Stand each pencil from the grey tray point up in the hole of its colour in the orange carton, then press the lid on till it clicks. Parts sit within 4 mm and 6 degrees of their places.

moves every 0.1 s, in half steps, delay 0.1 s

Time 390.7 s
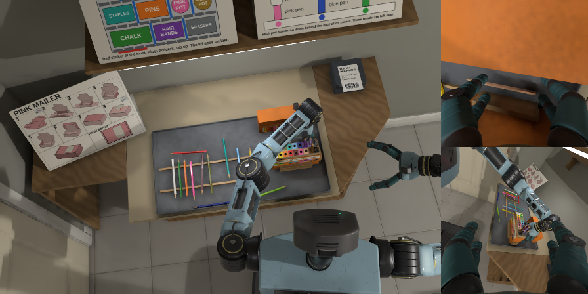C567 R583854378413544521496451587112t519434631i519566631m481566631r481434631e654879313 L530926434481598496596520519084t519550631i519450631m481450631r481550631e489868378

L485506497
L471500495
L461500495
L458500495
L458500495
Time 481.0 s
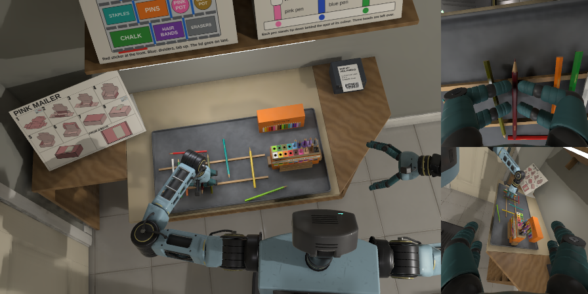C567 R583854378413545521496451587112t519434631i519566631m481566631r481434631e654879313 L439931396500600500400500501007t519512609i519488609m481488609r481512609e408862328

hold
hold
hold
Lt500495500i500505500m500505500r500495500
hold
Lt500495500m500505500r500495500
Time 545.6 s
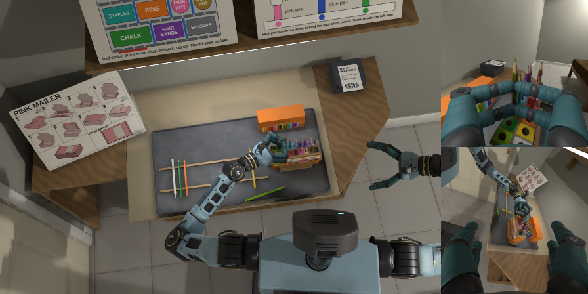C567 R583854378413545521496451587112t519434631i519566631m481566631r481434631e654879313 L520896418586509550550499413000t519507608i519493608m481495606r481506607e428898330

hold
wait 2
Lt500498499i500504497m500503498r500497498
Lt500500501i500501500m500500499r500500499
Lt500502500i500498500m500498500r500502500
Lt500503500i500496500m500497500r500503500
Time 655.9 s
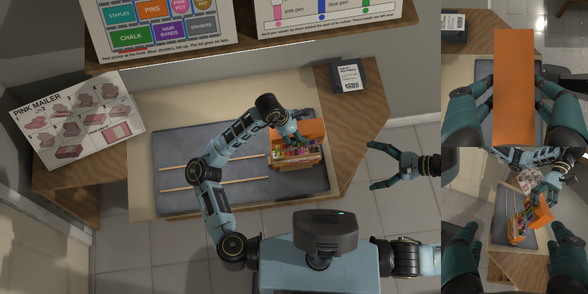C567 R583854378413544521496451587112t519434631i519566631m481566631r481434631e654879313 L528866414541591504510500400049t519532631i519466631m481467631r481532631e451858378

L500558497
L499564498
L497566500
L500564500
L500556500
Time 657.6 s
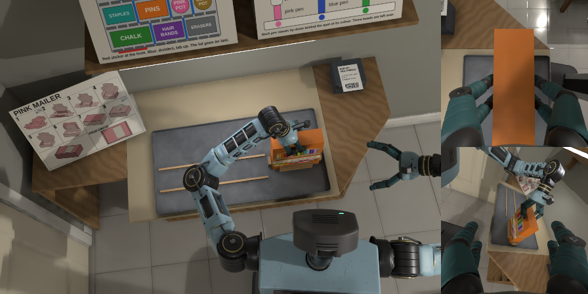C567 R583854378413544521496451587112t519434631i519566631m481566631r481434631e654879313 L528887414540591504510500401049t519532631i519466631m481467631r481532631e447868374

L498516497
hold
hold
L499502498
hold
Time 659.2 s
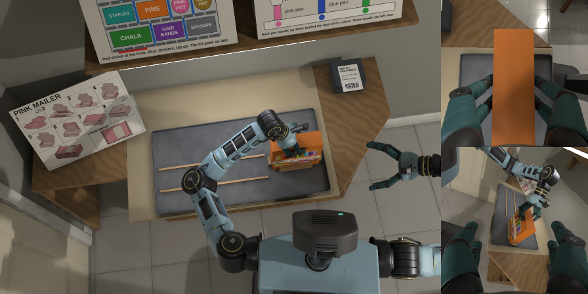C567 R583854378413545521496451587112t519434631i519566631m481566631r481434631e654879313 L528892414542591505510500401049t519531630i519466631m481466631r481531631e446870373

hold
L503512498
L503504498
L503498498
L503492498
L503490498
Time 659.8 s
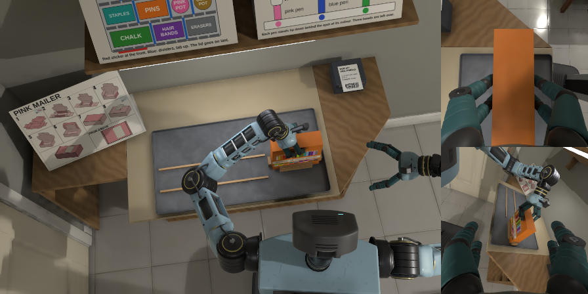C567 R583854378413545521496452587112t519434631i519566631m481566631r481434631e654879313 L528892414541591504510500400049t519531630i519466631m481466631r481531631e446870373

hold
hold
hold
hold
hold
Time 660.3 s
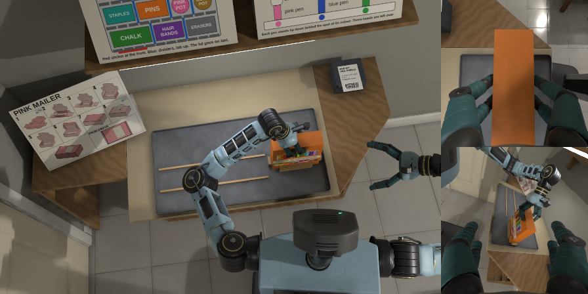C567 R583854378413545521496451587112t519434631i519566631m481566631r481434631e654879313 L528891414541591504510500400049t518531630i519466631m481466631r481531631e446869374

hold
L498502497
L498506497
L498510497
L500508497
L500508497
hold
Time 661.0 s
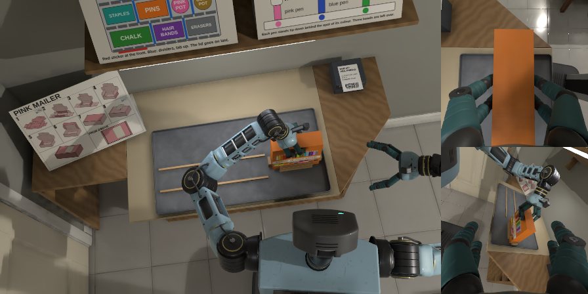C567 R583854378413545521496451587112t519434631i519566631m481566631r481434631e654879313 L528891414542591504510500400049t518531630i519466631m481466631r481531631e446870373

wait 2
Lt500491499i500514498m500514498r500487498
Lt500499500i500499500m500499500r500499500
Lt500502500i500498500m500498500r500502500
Lt500504500i500496500m500496500r500504500
Lt500511500i500491500m500491500r500512500
Lt500523500i500479500m500478500r500523500
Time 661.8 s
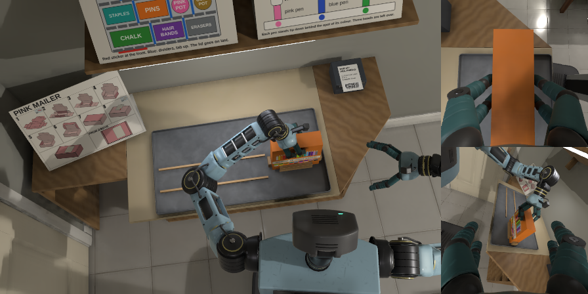C567 R583854378413544521496452587112t519434631i519566631m481566631r481434631e654879313 L528892414542591504510500400056t518534631i519462631m481463631r481534631e446870373

Lt500519500i500484500m500483500r500519500
Lt500511500m500490500
hold
hold
L499496498
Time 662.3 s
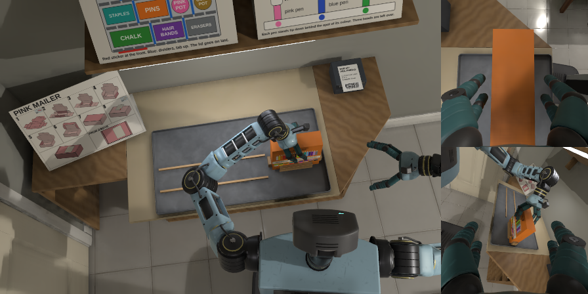C567 R583854378413544521496451587112t519434631i519566631m481566631r481434631e654879313 L528892414542591504510500400093t518555631i519446631m481445631r481554631e446870373

L498492497
L498480497
L495462496
L491436495
L481410489
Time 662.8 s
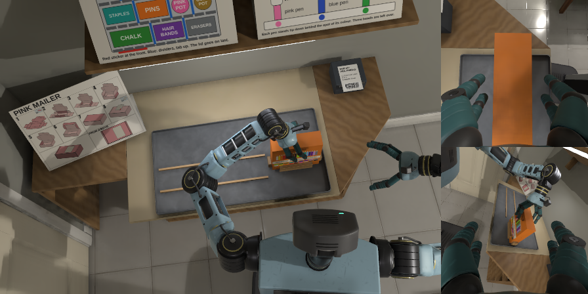C567 R583854378413544521496451587112t519434631i519566631m481566631r481434631e654879313 L528887414542591504510500400093t518555631i519445631m481445631r481555631e446868374

L470396470
L457396447
L450414428
L448440419
L458466432
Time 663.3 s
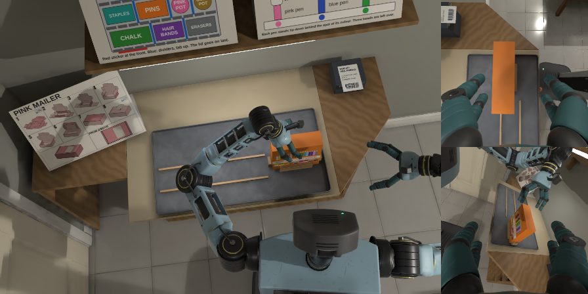C567 R583854378413544521496451587112t519434631i519566631m481566631r481434631e654879313 L520869404542591505510500401093t518555631i519445631m481445631r481555631e440861373

L473484455
hold
hold
hold
hold
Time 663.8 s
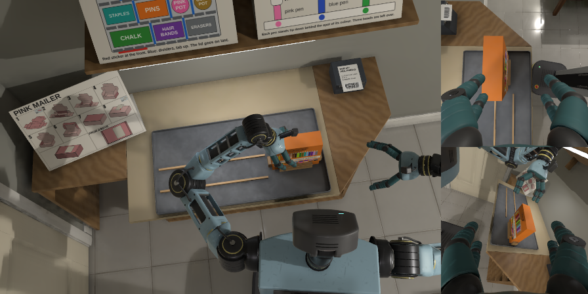C567 R583854378413544521496451587112t519434631i519566631m481566631r481434631e654879313 L517867398542591504510500400093t518555631i519445631m481445631r481555631e437860371

hold
hold
L499500498
hold
hold
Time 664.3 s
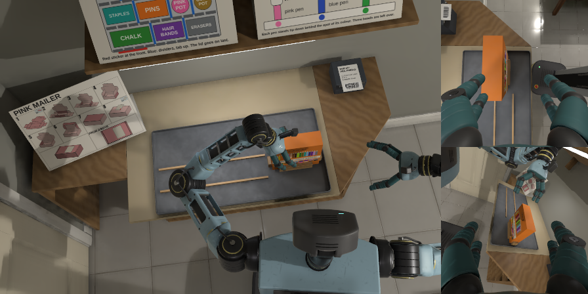C567 R583854378413544521496451587112t519434631i519566631m481566631r481434631e654879313 L517867398542591504510500400093t518555631i519445631m481445631r481555631e437860371

hold
hold
hold
hold
hold
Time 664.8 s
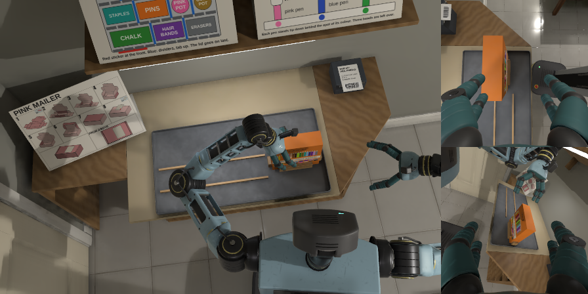C567 R583854378413544521496451587112t519434631i519566631m481566631r481434631e654879313 L517867398542591504510500400093t518555631i519445631m481445631r481555631e437860371

done
